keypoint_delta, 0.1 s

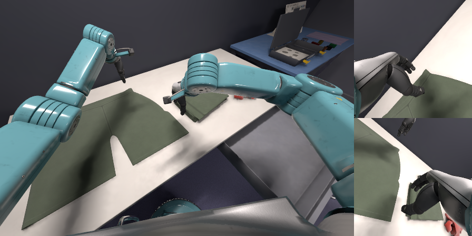R 10 345 332, 0 100 -1, -31 1 95, 57, tips 15 11 124, 21 82 125, 4 83 125. L -275 342 534, 0 100 -1, 39 -1 -92, 56, tips 15 -11 125, 21 -83 125, 4 -83 125. Base. Head -8 52. Camera 1300, 0 79 61, 100 0 0

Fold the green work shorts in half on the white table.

R500521500501500496499500504t500500500i500500500m500500500 L500521500502500496498500504t500500500i500499500m500500500
